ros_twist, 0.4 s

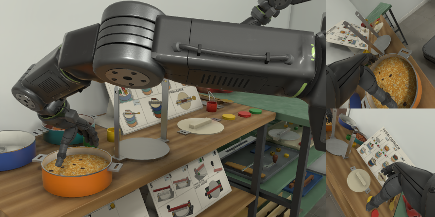R 350 -381 251, 0 0 -100, 100 0 0, 81, tips 13 -10 103, 18 89 104, 3 89 105, -11 90 102, -24 88 86. L 594 129 65, 0 0 -100, 6 100 0, 81, tips 13 22 96, 17 -102 96, 3 -104 96, -10 -104 93, -24 -101 75. Base. Camera 136 754 414, 36 -89 -29, -92 -39 3

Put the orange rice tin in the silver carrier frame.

right_twist: {linear: {x: 0.000, y: 0.000, z: 0.000}, angular: {x: 0.00, y: 0.00, z: 0.00}}
right_gripper: {position: 0.081}
right_thumb: {thumb_x: 0.000, thumb_y: 0.000, thumb_z: 0.000}
right_index: {index_x: 0.000, index_y: 0.000, index_z: 0.000}
right_middle: {middle_x: 0.000, middle_y: 0.000, middle_z: 0.000}
right_ring: {ring_x: 0.000, ring_y: 0.000, ring_z: 0.000}
right_little: {little_x: 0.000, little_y: 0.000, little_z: 0.000}
left_twist: {linear: {x: -0.003, y: 0.003, z: -0.044}, angular: {x: 0.00, y: 0.00, z: 0.00}}
left_gripper: {position: 0.081}
left_thumb: {thumb_x: 0.000, thumb_y: 0.033, thumb_z: -0.017}
left_index: {index_x: 0.002, index_y: -0.018, index_z: -0.008}
left_middle: {middle_x: 0.000, middle_y: -0.009, middle_z: -0.002}
left_ring: {ring_x: 0.000, ring_y: 0.000, ring_z: 0.000}
left_little: {little_x: 0.000, little_y: 0.000, little_z: 0.000}
cmd_vel: {linear: {x: 0.000, y: 0.000}, angular: {z: 0.000}}
